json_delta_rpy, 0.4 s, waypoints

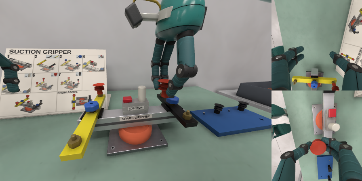R 334 -172 171, 5 -1 -100, 96 -26 5, 25, tips 0 -20 145, 12 20 146, -12 23 146. L 484 173 156, 0 0 -100, 97 -25 0, 69, tips 0 44 145, 12 -43 147, -12 -43 147. Base. Head -24 20. Camera 193 -38 227, 86 -38 -34, -41 -91 0

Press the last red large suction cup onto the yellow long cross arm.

{"right": {"position": {"x": 0.3, "y": 145.2, "z": 1.4}, "rotation": {"roll": -0.2, "pitch": -2.7, "yaw": 0.4}, "grip": 0.08, "thumb": {"thumb_x": 0.0, "thumb_y": 24.2, "thumb_z": -10.2}, "index": {"index_x": 0.0, "index_y": -19.8, "index_z": -7.8}, "middle": {"middle_x": 0.0, "middle_y": -20.8, "middle_z": -7.9}}, "left": {"position": {"x": 0.0, "y": -0.1, "z": 0.7}, "rotation": {"roll": 0.0, "pitch": -0.1, "yaw": 0.0}, "thumb": {"thumb_x": 0.0, "thumb_y": 0.2, "thumb_z": 0.0}, "index": {"index_x": 0.0, "index_y": 0.0, "index_z": -0.1}, "middle": {"middle_x": 0.0, "middle_y": 0.0, "middle_z": -0.1}}, "base": {"forward": 0.1, "left": 0.1, "turn_left": 0.0}}
